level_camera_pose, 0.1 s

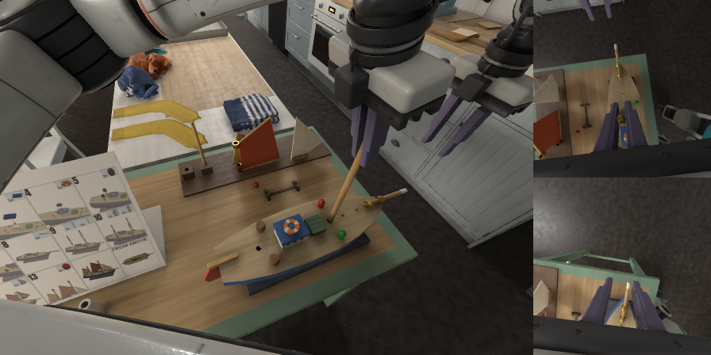R 382 334 370, -1 100 1, 37 1 -93, 36. L 156 247 252, 25 96 10, 37 0 -93, 11. Base. Head 9 51. Camera 572, 0 77 63, 100 0 0
R595583342499600501537501407036 L539562313525596510537500407011 B500500500 E500500

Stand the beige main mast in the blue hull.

L539562313525596510537500407008
